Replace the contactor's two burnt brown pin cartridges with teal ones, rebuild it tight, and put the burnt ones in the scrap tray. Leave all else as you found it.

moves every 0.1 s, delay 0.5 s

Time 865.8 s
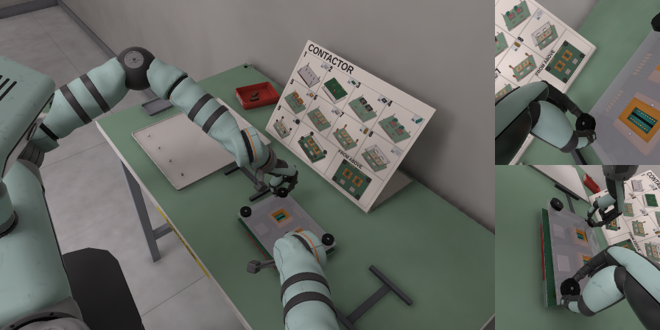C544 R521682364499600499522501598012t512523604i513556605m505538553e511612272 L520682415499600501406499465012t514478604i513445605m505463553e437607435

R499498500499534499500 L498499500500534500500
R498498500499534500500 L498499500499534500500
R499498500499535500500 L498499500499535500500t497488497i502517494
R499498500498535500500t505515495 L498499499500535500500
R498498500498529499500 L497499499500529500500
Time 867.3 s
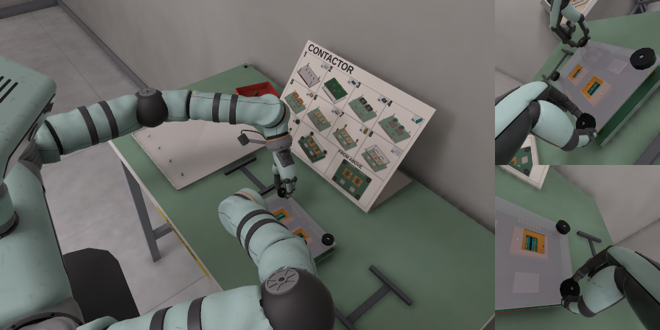C544 R520682364499600501600501492011t511523604i513556605m505538553e510603300 L521682414500600500452500588012t516478604i512445605m505463553e438634438

R499498500500509500500 L498499499500505500500
R499498500500513499500 L497498499500507499500
R499498500500515499500 L497499500500508499500t493486496i501517494
R499498500500516500500 L497499500500508500500
R499498500500516500500 L497498500500508500500
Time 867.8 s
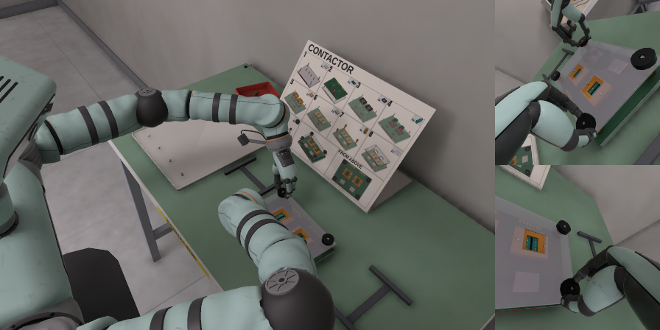C544 R520682364499600501600501491011t512523604i512556605m505538553e510603300 L521682415500600500452500588012t516478604i514445605m505463553e438634438

R498499500499513500500e493493516 L498498500500507500500e510505484
R498498500500509500500e492490515 L498498500500505500500t492486496i503518494e508506486
R499498500500505500500e495494509
hold
hold
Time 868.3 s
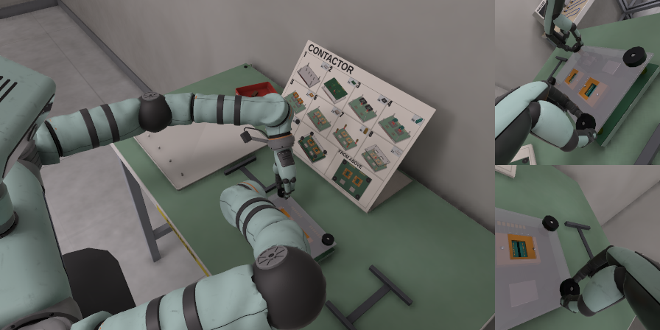C544 R520682364500600502594501466011t512523604i513555605m505538553e508601307 L520682414501600500463501593012t515478604i513445605m505463553e441635434

R498499500500503500500e496496507
R498499500500506500500e491490513
R499498500500508500500e488488517
R499498500500509500500e486487518
R499498500500508500500e488491516
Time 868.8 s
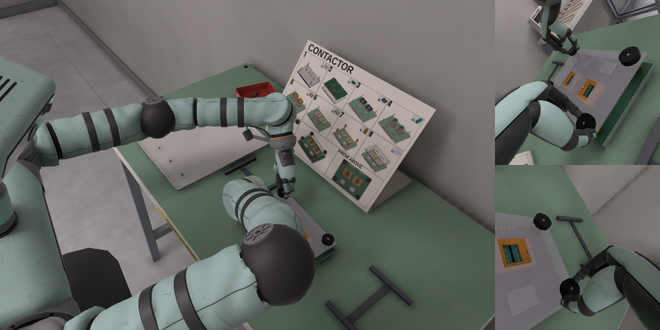C544 R520682364500600501590501456011t511523604i513556605m505538553e506597312 L520682414501600499468501595012t516478604i512445605m505463553e443637431

R499498500500506500500e492495511
hold
hold
hold
hold
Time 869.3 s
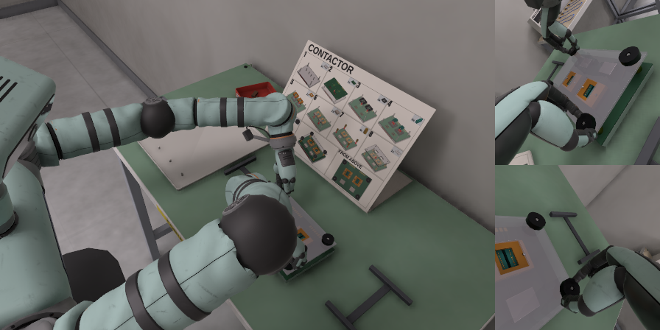C544 R520682364500600502584501445011t511523604i512556605m505538553e500591318 L520682414501600499468501595012t515478604i512445605m505463553e443637431

Rt509517495
R499498499
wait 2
Lt495493498i502510497
Lt500501500i500501500
Li500499500
L497499499500501500500t499502500i500499500
L497499499t499502500i500499500
Lt499503500i500498500
Lt499508500i501491499m500501503
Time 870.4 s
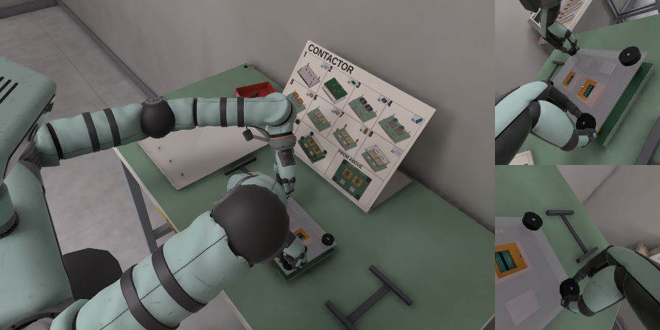C544 R520682364500600502582501443011t511523604i513556605m505538553e498589320 L520682414501600499468501595012t516478604i512444606m505463553e443637431

Lt498507500i501490499m500500505
Rt510518494 Li501494500m500500506
Lt498502500i500498500m500500505
Lm500500504
Lm500500503
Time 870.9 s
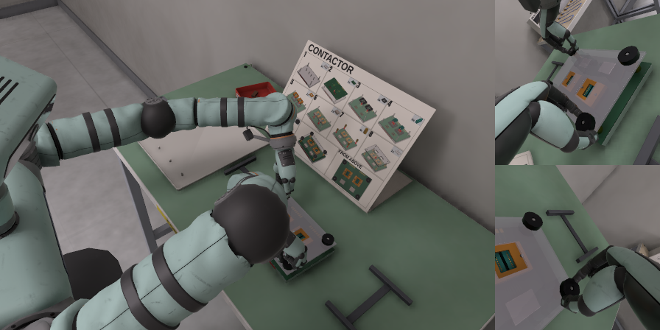C544 R520682364500600502582501443011t511523604i513556605m505538553e498589320 L520682415501600499469501595019t515483604i512439606m505463554e443637431

hold
R499498499
hold
hold
hold
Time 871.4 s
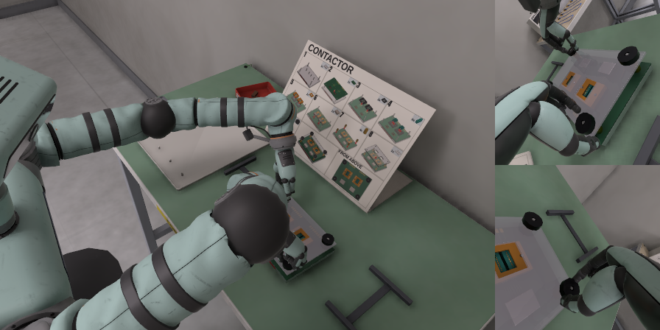C544 R520682364500600502582501443011t512523604i513556605m505538553e498589320 L520682415501600499469501595027t513488604i513433605m505463561e443637431

hold
L497497498
hold
hold
hold
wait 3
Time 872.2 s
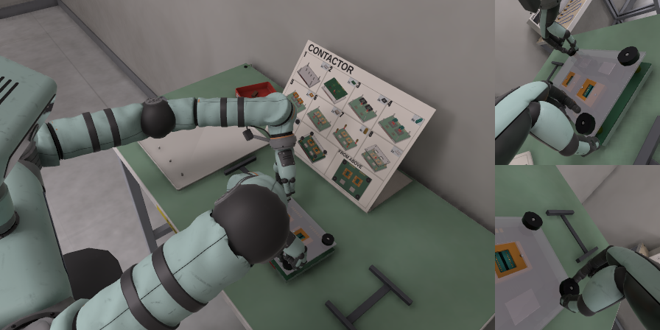C544 R520682364500600502582501443012t512523604i513556605m505538553e498589320 L520682414501600499469501595027t513488604i513433605m505463562e443637431

hold
hold
R499498499500504500500e497500507
R499498499500506500500e493498511
R499498499500506500500e493498511
R500498500500506500500e495500509 L498499499
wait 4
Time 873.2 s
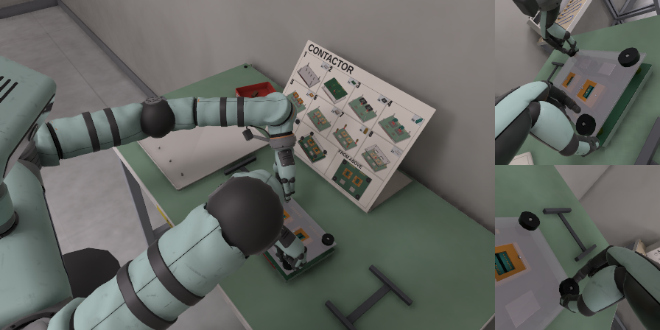C544 R520682363500600501579501439012t513523604i513556605m505538553e496588322 L520682414501600499469501595027t513488604i513433605m505463562e443637431

Rt504509498i501493498
Rt501500500i500499500
Rt500499500i500501500
Rt501499500i500502500
Rt501499500i500502500
Rt501498500i500503500
Rt501491500i500508500m500499504
Rm500500505
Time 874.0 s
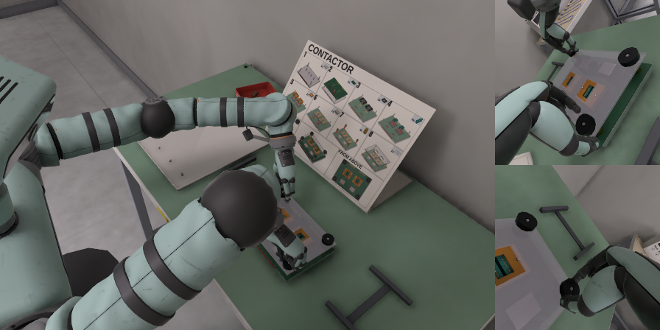C544 R520682364500600502576501436014t512521604i513557605m505538553e495587324 L520682414501600499469501595027t513488604i513433605m505463562e443637431

Rt500494500m500500505
Rt500498500m500500505
Rm500499504
Rm500499504
hold
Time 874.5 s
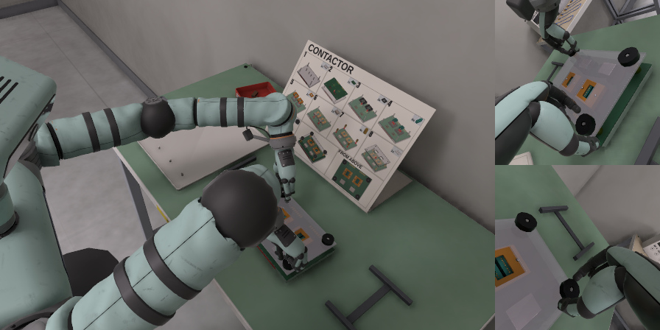C544 R520682364500600502576501435022t512515605i513563605m505537555e495587324 L520682414501600499469501595027t513488604i513433605m505463562e443637431

hold
R498494499500497500500t500495500i500506500 L498490498t500506500i500495500
R498489499500493500500t500489500i500511500 L498481498t500512500i500489500
R498483499500489499500t500484500i500516500 L497472499t500516500i500484500
R498479499499486499500t500483499i500517499 L495466500500499500500t500518499i500483499
R498476500499484500500t500487498 L490471502500495500500
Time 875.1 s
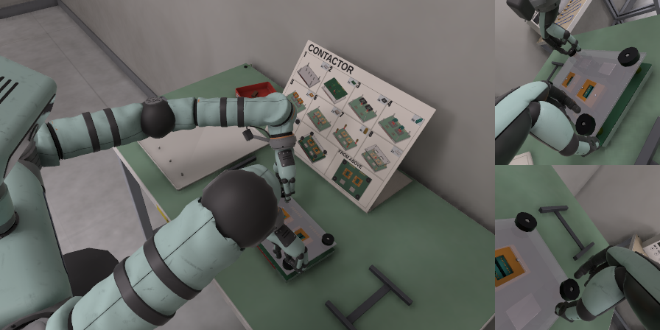C544 R520682364500600502576501435027t512512605i513566605m505536562e495587324 L520682414501600499469501595027t513488604i513433605m505463562e443637431

R498475500500483500500 L485480503500490500500e481500526
R498480497500483500500 L480488505500486500500e475504531
R499485493500483500500 L477492506500485500500
R498489488500483500500 L476493506499485500500
R497492485500483500500 L477494507499484501500
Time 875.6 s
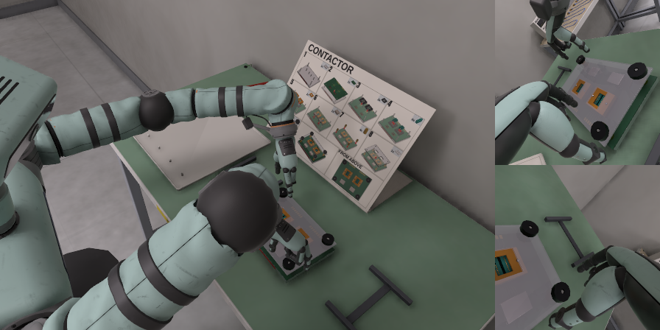C544 R520676363500600501585500448051t512496605i512583605m505536562e494583319 L520671414501600500469501595052t513504605i513416605m505463562e442632433

R496492484500483500500 L477494507500484501500
R497492484500483500500 L478493506500484500500
R497493484500483500500 L478493506499484500500
R498494485500484500500 L478494506499485501500
R498493485500484500500 L478494507500485501500
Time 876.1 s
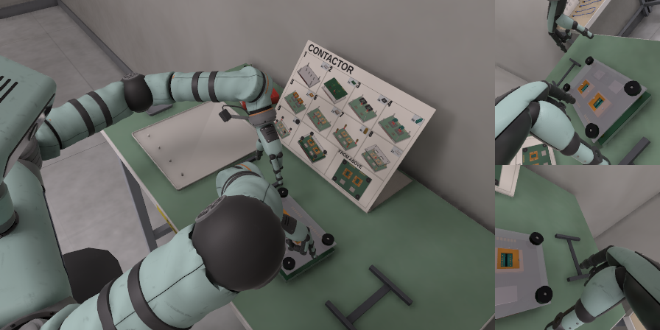C544 R519666360500600501598500482061t512489603i512589604m505536562e496579301 L509664418501600500443500582061t513510603i513411604m505463562e424631452

R497492484499483500500 L478494507500484500500
R497493484500483500500 L478494505500484500500
R496493485500483500500 L478493505500485501500
R496493485500483500500 L478492506499485501500
R497494485500483500500 L478493507499484501500
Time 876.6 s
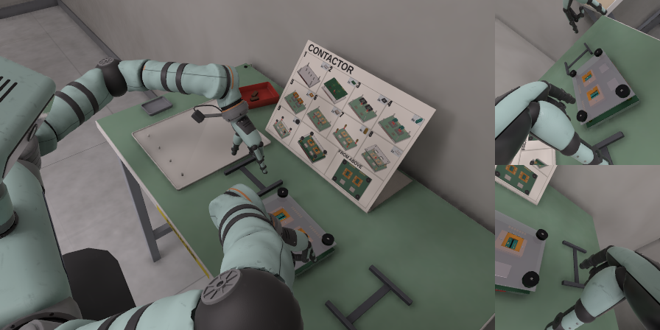C544 R518663351500600501599500515061t512489603i512589604m505536562e498581281 L497661422501600501421500561061t513510603i513411604m505463562e409626461

R498493485500483500500 L478493506500484500500
R497493484499483501500 L478493506500485500500
R497493484499483501500 L478494506500485501500
R497492485500483500500 L478494506500484501500
R498492485500483500500 L478494507500484501500
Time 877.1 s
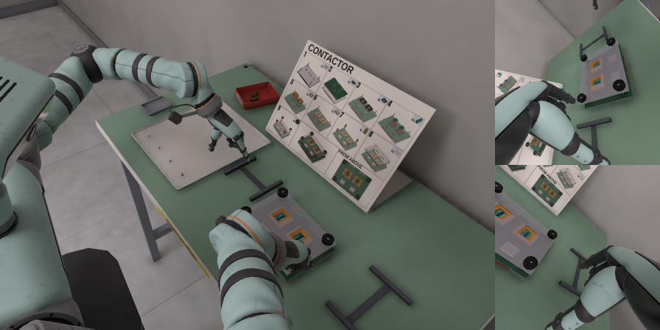C544 R517660344500600501590500544061t512489603i512589604m505536562e497587264 L486659425501600500407500537061t513510603i513411604m505463562e397621465

R498493485500483500500 L478494507500485500500
R498493487500485500500 L480494506500486500500
R497494489500487500500 L482495504500488501500
R498496492499490500500 L487496503500491501500
R499497494499494500500 L492496502500494501500
